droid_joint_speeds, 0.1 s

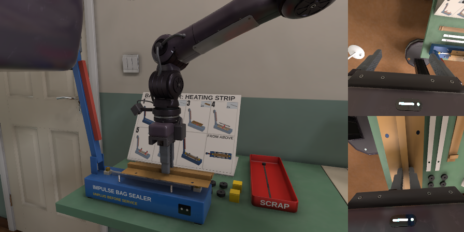R joints 83 43 -110 117 -70 -16 73, 361 -154 111, 0 -1 -100, 100 -2 0, 13. L joints 140 43 -132 96 -83 33 132, 494 288 402, 0 0 -100, 0 -100 0, 110. Torso joints 827. Base. Camera -130 -349 341, 92 33 -18, 34 -94 0

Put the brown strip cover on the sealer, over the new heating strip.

[-0.09, -0.47, 0.10, -0.18, -0.09, -0.01, 0.31, 0.92, 0.00, 0.00, 0.00, 0.00, 0.00, 0.00, 0.00, 0.00, 0.000, 0.000, 0.000, 0.00]
